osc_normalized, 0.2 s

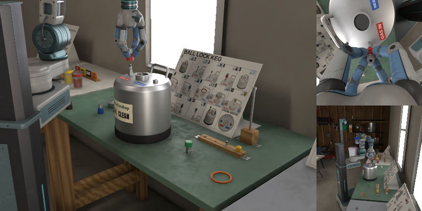R 208 -330 301, 0 0 -100, 23 97 0, 16, tips 0 -17 157, 23 0 157, 0 18 157, -14 0 157. Base. Camera -1042 -642 554, 93 15 -34, 16 -99 1

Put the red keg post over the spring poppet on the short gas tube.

[0.008, -0.004, -0.079, 0.000, 0.000, 0.000, 0.99, 0.000, 0.000, 0.000, -0.005, 0.000, -0.006, 0.006, -0.005, -0.006, -0.009, 0.000, 0.002, 0.000, 0.000, 0.000]
